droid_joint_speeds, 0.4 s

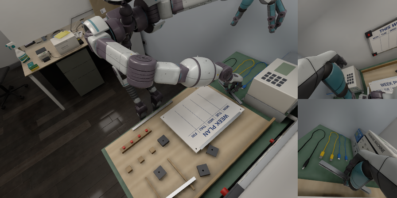R joints 119 3 -116 83 91 -29 13, 684 298 60, 0 0 -100, 34 94 0, 10, tips 22 42 153, 30 73 155, 6 73 155. L joints 125 49 -66 104 70 -105 62, 720 245 520, 0 0 -100, -97 -26 0, 119, tips 22 14 152, 30 -130 154, 6 -130 154. Torso joints 471. Base. Camera 1022 -424 891, -59 27 -76, 59 79 -18

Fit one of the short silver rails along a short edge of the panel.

[-0.01, 0.05, -0.02, 0.05, -0.05, 0.03, 0.04, 1.00, 0.000, 0.000, 0.000, 0.000, 0.000, 0.000, 0.000, 0.000, 0.000, 0.00, 0.01, 0.00, 0.00, 0.00, 0.00, 0.00, 0.00, 0.000, 0.000, 0.000, 0.000, 0.000, 0.000, 0.000, 0.000, 0.000, 0.000, 0.000, 0.000, 0.000]
